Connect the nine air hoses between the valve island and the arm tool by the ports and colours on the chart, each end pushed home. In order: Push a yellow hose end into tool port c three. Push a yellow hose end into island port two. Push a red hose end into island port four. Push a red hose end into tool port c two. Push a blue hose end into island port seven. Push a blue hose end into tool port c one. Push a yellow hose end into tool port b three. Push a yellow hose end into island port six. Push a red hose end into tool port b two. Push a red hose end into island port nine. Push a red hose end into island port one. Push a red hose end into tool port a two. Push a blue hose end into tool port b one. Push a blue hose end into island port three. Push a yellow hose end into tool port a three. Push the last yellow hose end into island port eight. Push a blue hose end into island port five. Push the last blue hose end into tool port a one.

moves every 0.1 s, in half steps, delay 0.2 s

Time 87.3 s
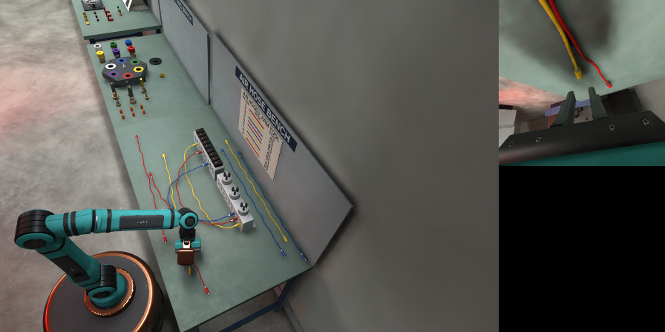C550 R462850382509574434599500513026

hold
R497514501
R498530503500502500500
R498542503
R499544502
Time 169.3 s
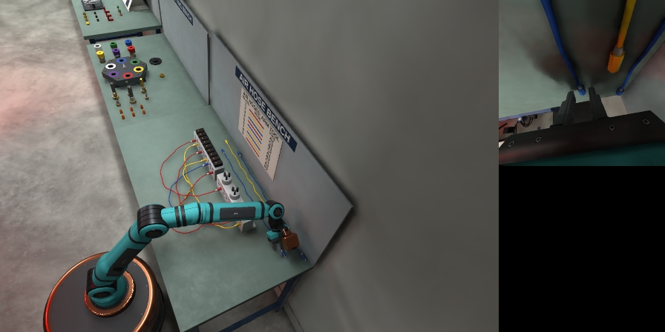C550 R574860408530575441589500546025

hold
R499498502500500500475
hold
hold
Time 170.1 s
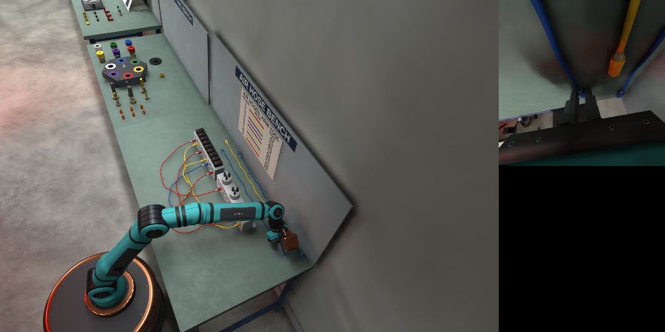C550 R574861409530575441589500546013

R492448509
R492454509
R493468508
hold
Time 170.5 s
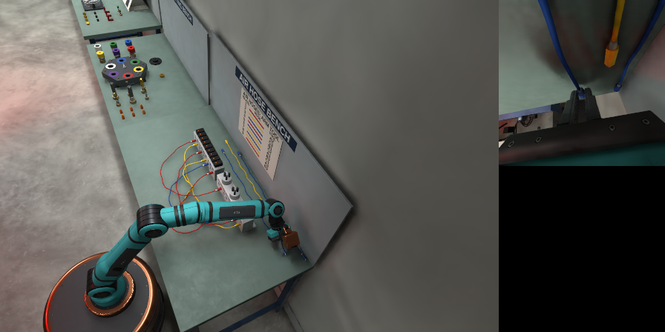C550 R573855410530575441589500546013

hold
hold
R492472509
R485446519
R476412537
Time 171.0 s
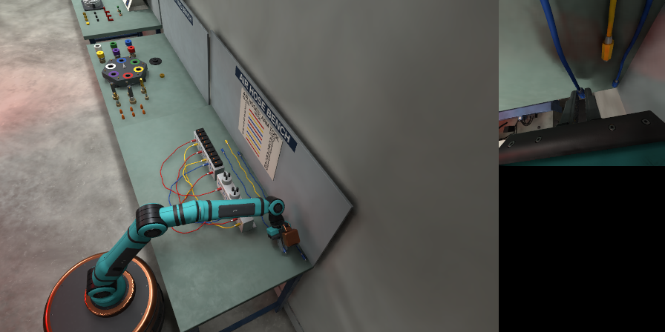C550 R573853410530575441589500546013

R468392551
R463380564
R457376575500498500500
R453376581500492500500
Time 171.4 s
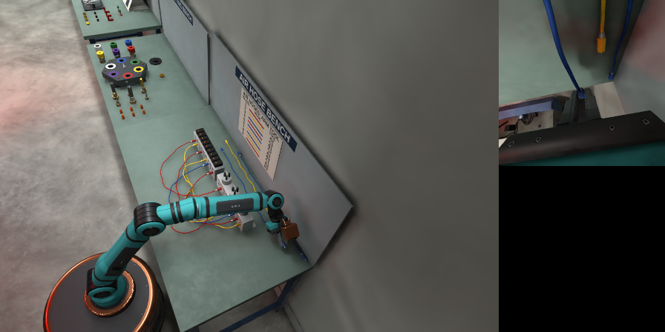C550 R570841416530575441589500546013

R447378587500486500500
R444380593500478500500
R442382593500472500500
R441382595501468498500
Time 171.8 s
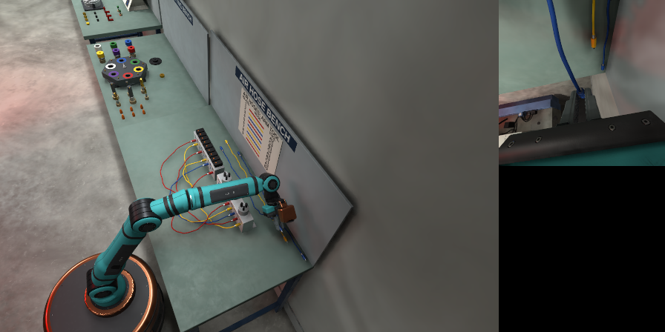C550 R563822428533575442587500549013

R440388597501466498500
R439388599501466498500
R435392601500466500500
R433396605500466500500
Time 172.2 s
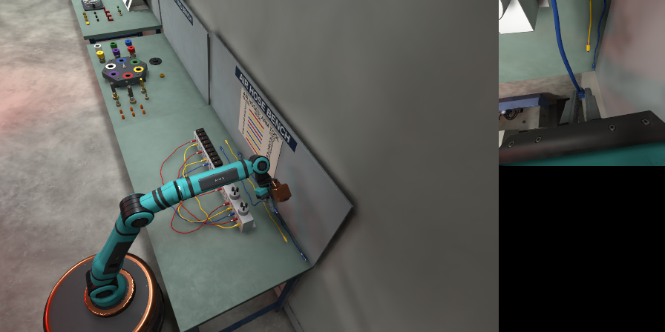C550 R553803445544574449576500565013

R430400605500464500500
R427404608500464500500
R423406606500464500500
R420410604501466498500
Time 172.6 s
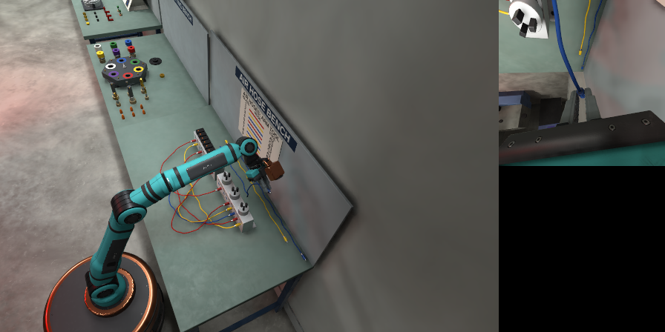C550 R544789459551574457564500576013

R416414602503466499500
R406418598503466499500
R398424593502464501500
R384434581500464500500
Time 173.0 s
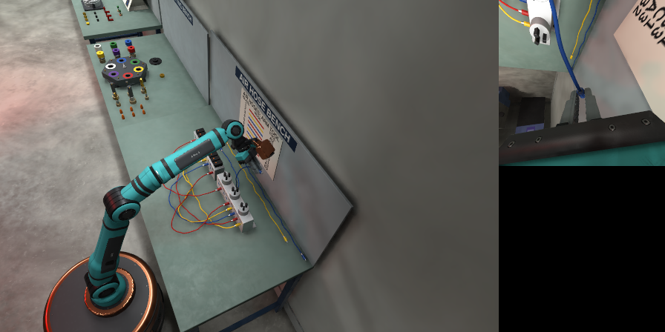C550 R530774477559574468547500588013

R374448566500464500500
R362470539502466501500
R357496512502466501500
R360526482502466501500
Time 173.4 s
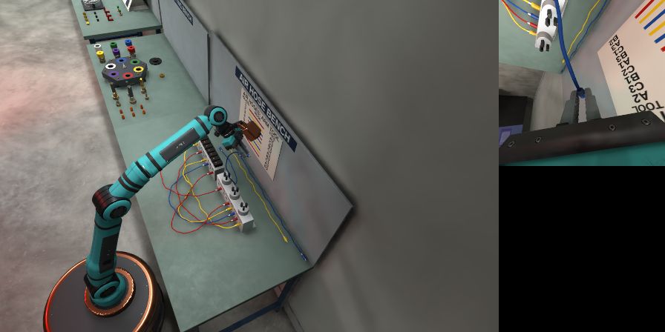C550 R512765489564574480530501596013

R367550458502466501500
R381572443502466501500
R393590436502466501500
R410604437501466503500
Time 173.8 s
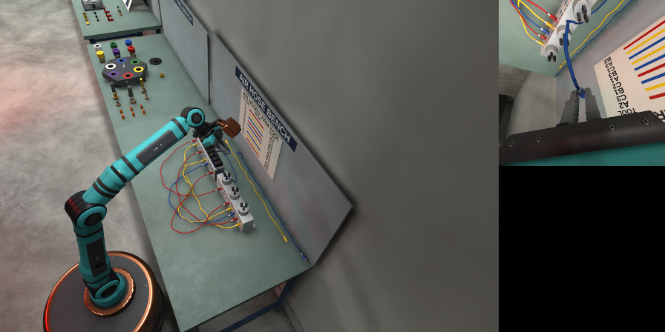C550 R494770486567574490514500599013

R422618439501466503500
R435626444501466503500
R446634450500466500500
R458640457500466500500
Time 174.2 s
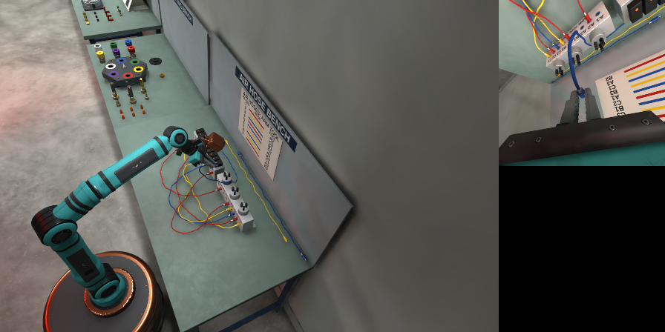C550 R480786477567574503496500600013

R470646464500466500500
R485648473502466501500
R499650481502466501500
R516644493502468501500
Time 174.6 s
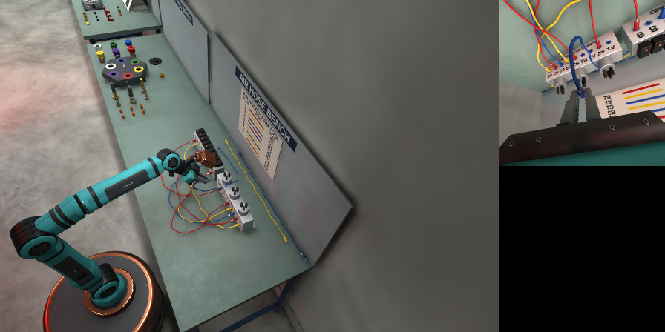C550 R474808470566574515478500597013

R530638501500470500500
R542622511500476500500
R548604516500482500500
R551582520
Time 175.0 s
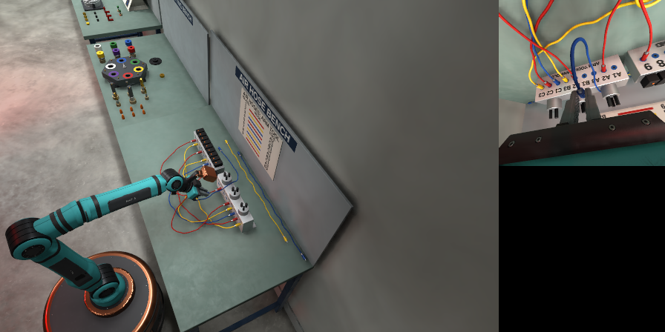C550 R477833469561574527459500591013

R550566522500494500500
R546552520
R542542519
R534530517
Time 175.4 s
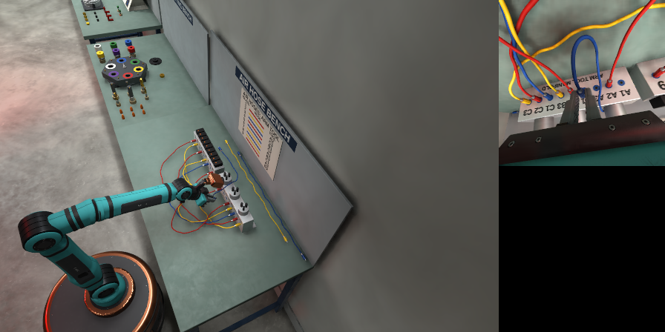C550 R484844472560574530455500589013

R526520515
R517512510
R510506506
hold
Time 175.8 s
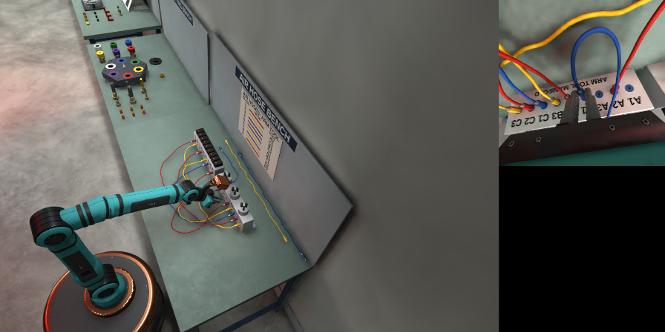C550 R490850475560575530455500589013

hold
hold
hold
hold
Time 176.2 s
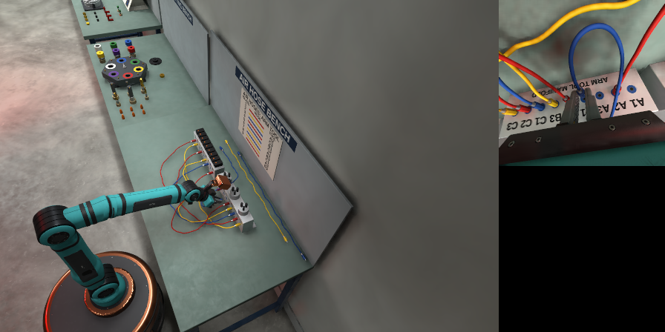C550 R491850476560574530455500589013

hold
R499498497
hold
hold
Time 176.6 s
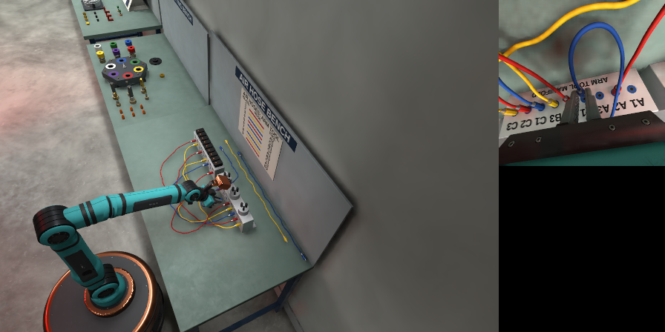C550 R491850476560574530455500589013

hold
hold
R502498501
R505498503502498497500
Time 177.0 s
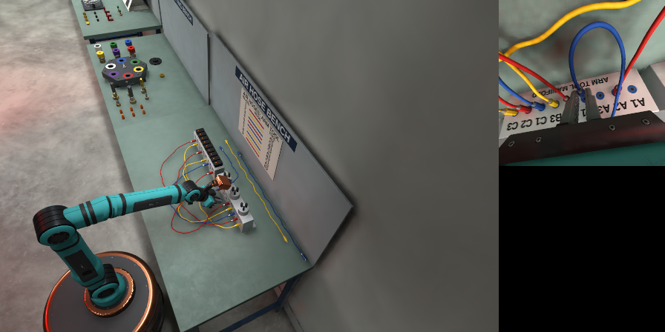C550 R491850475560574530455500589013

R509498505
R511498504
R513496505
R513496505501500498500
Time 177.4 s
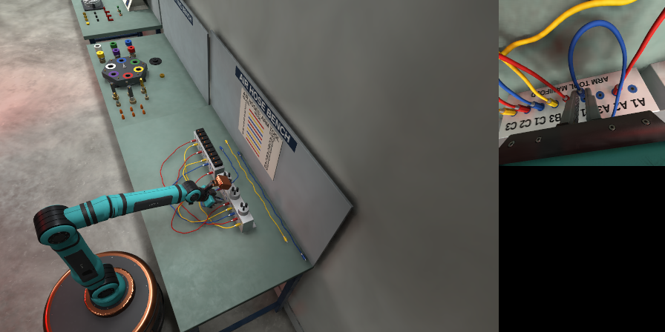C550 R492851476560574531454500589013

R513498505
R511498504
R511498504
R510496506
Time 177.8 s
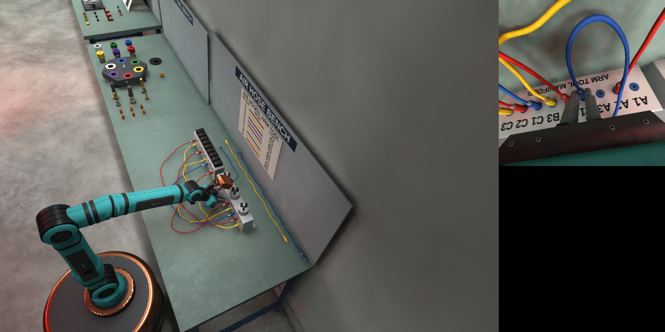C550 R494850477561573531454500589013

R513498505
R513498505
R515498506
R515498506
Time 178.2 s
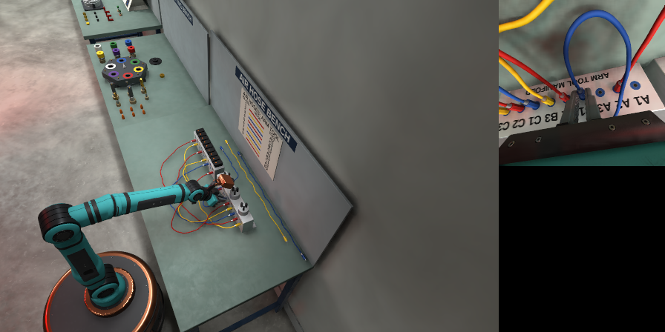C550 R496850478560573531454500589013

R515498506
R513498505
R498498499501500498500
hold
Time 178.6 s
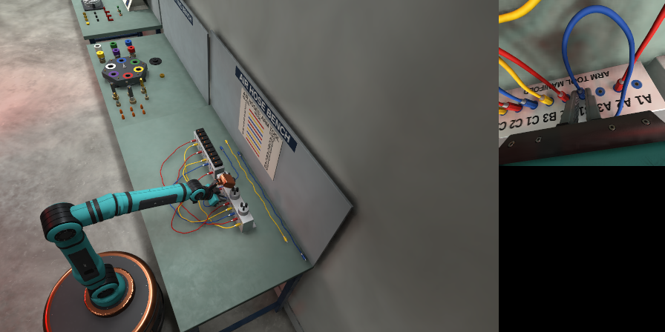C550 R497850478560574531454500589013

R499498497
hold
hold
hold
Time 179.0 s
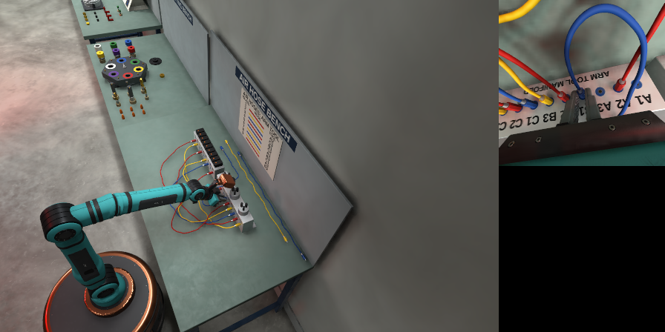C550 R497850478560573532454500589013

R499498497
R498498496
hold
hold
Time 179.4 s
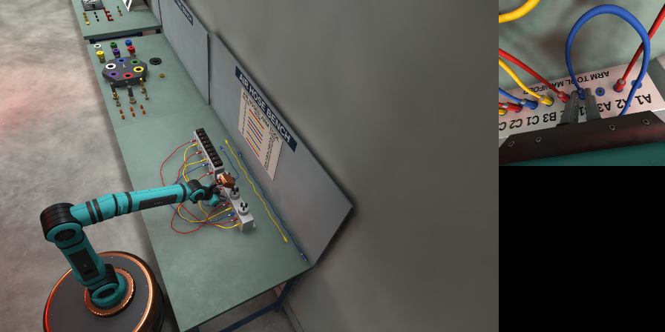C550 R497850478560573532454499589013

R498498496500502500514
R498498496500502500508
hold
hold
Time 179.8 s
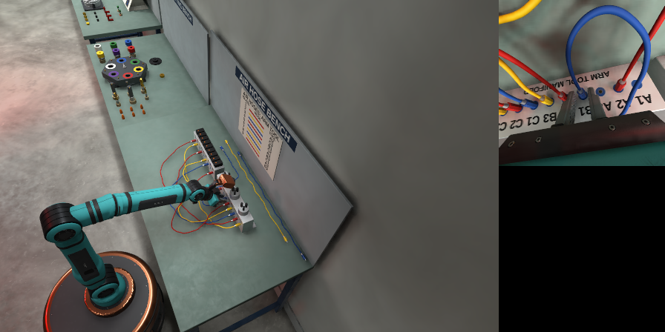C550 R497850478561573532454499589020

R496488500
R490468497
R481440501500496500500
R473410507500490500500
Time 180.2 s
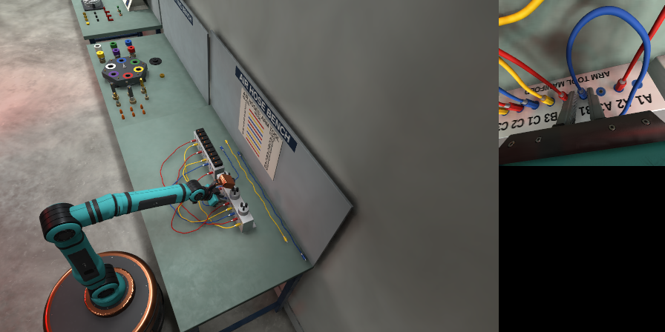C550 R496848478561573531455499589021

R467392525500480500505
R466386547500466500500
R467394569500456500500
R470406589500450500497
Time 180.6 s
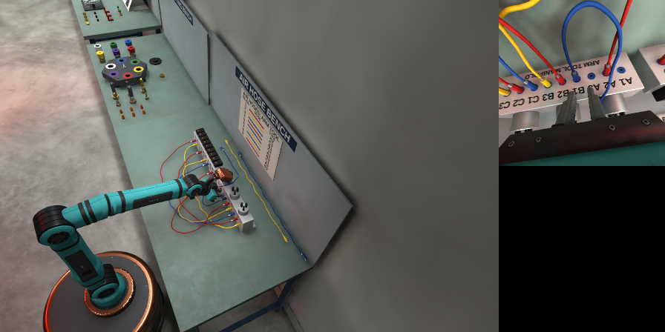C550 R492833482557573538445500584026

R472422601500448500500
R476436613500446500500
R480452620500446500500
R484464624502446501500
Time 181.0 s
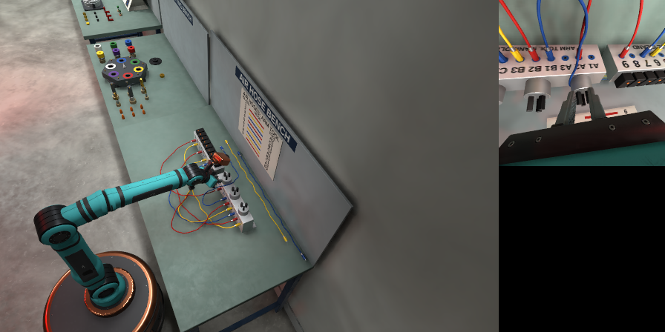C550 R488821497545574551425501566023

R486474628502446501500
R490484630502446501500
R491494631502444501503
R494502630502446501500
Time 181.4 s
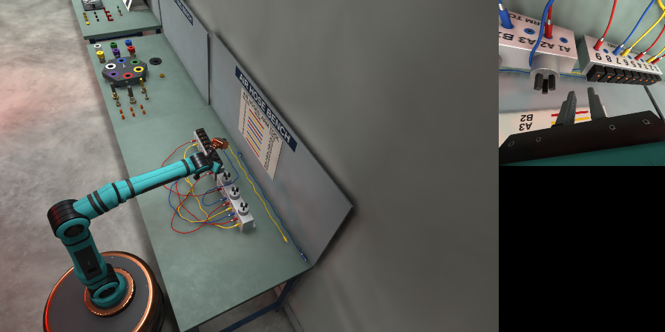C550 R486817514531574560411500545023

R497508630502446501500
R497516630502446501500
R500524629502446501500
R501532627500446500500
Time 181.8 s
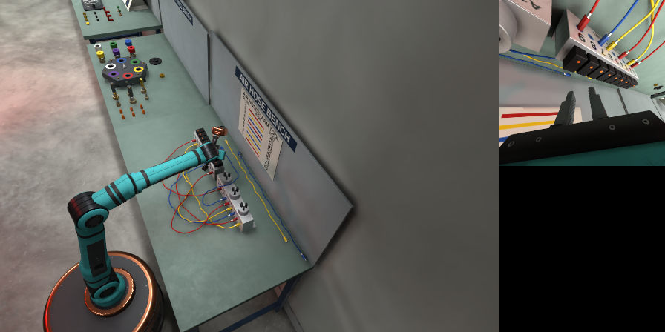C550 R485818534512574566402500518026

R502540626500446500500
R501548623500446500500
R502556617502446501500
R503566610501446503500
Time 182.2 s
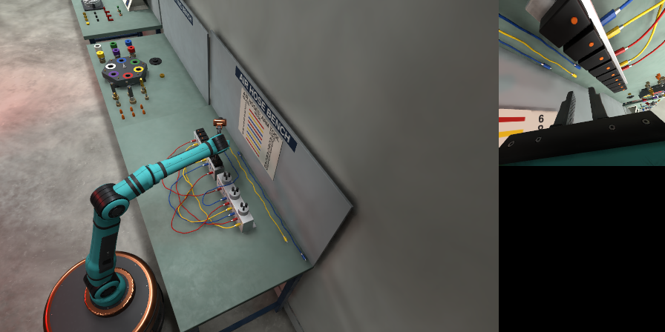C550 R485825556491575566401501485026

R507576601501448503500
R510588591499450502500
R510590575500460500500
R509586556502472501500
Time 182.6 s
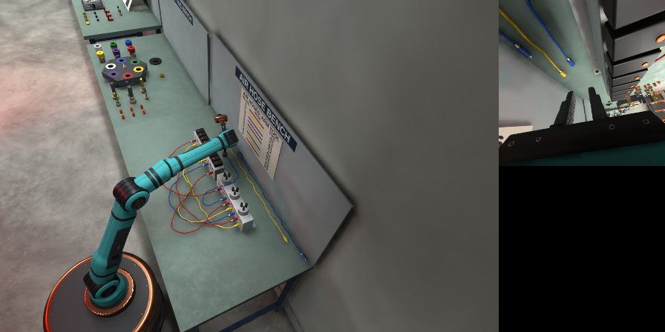C550 R486835570474575561408500462026

R505570535502484501500
R503552518
R503534506
R502520501
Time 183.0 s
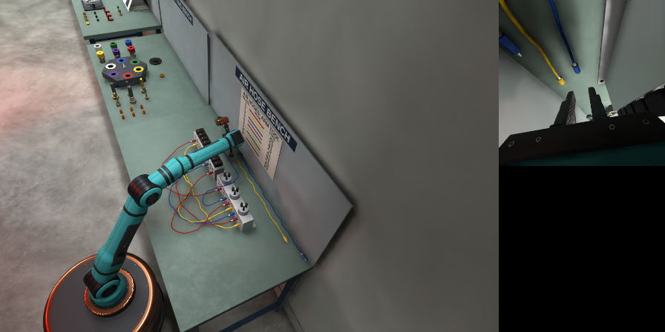C550 R488848578467575558413500450026

hold
hold
hold
hold
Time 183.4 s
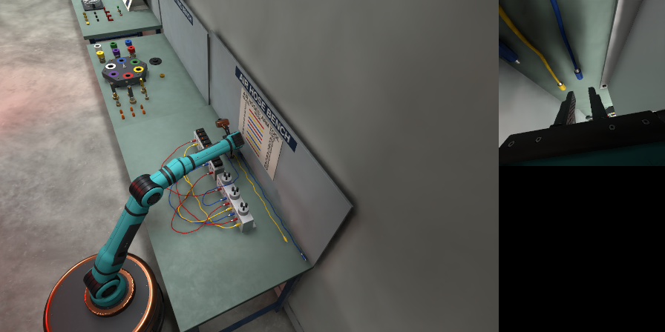C550 R488851578466574558413500450026

R499514497500498500500
R500530496
R500542496500496500500
R500542496
R500534496
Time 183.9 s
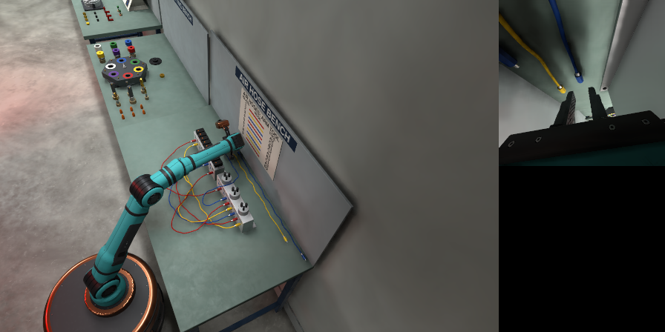C550 R488854578466575557414500449026

R499528495
R499520497
R499514497
R498508499
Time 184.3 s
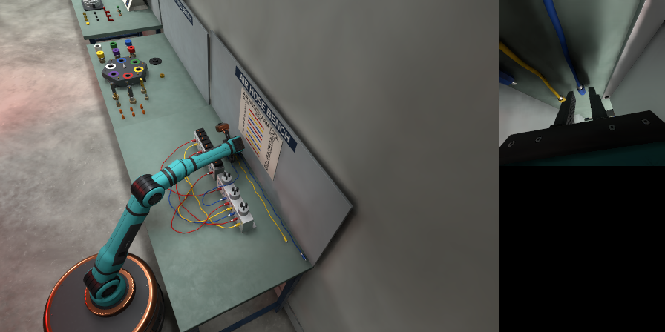C550 R488860578465574557414500448026

hold
hold
R499498497500500500474
hold
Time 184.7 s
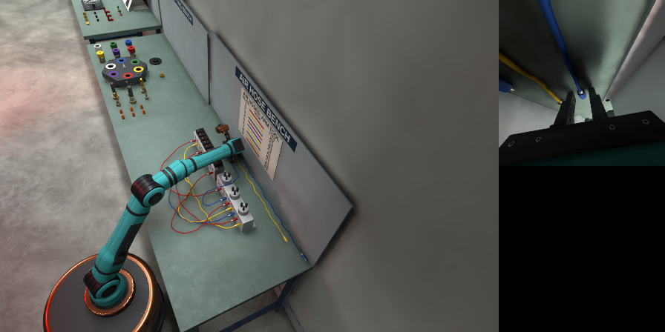C550 R488861578465574557414500448026

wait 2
R498494499
R499480497
R499462497
R501434494
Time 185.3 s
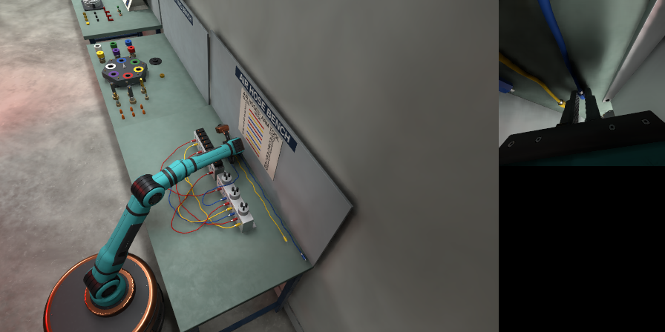C550 R488861578465575557414500448013

R502410489
R505386484
R506372478
R508368474
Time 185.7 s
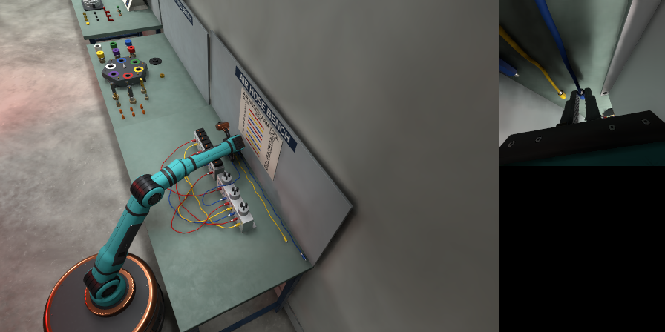C550 R489849577465575557414500448013

R509376473
R507396476
R507420481
R504448486
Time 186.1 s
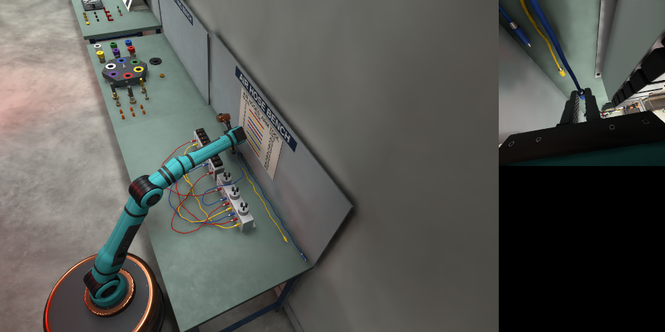C550 R490832574465575557414500448013

hold
hold
hold
hold
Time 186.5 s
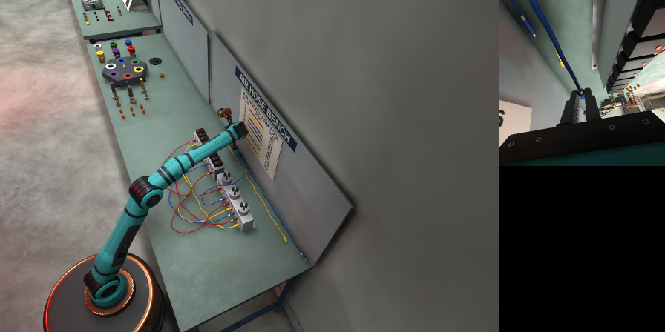C550 R490824572465575557414500448013

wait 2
R502472492501502498500
R505444484501504498500
R507406472503508499500
R509380461505512503500
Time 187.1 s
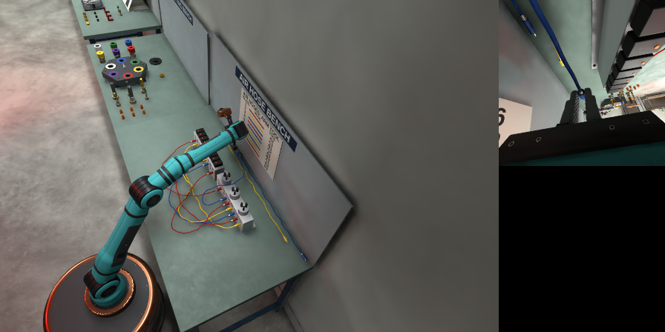C550 R491823571466575557414500449013

R509364452509516505500
R512354447512520507500
R511352441517524507500
R510350439518524508500
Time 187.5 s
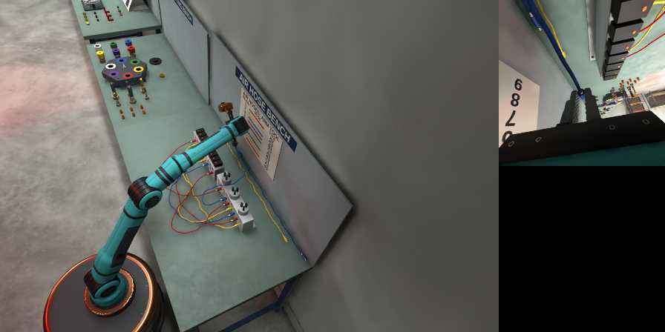C550 R492803565469572562410500456013

R504350437521526507500
R505354436521526507500
R501354434522526506500
R499354433522526506500
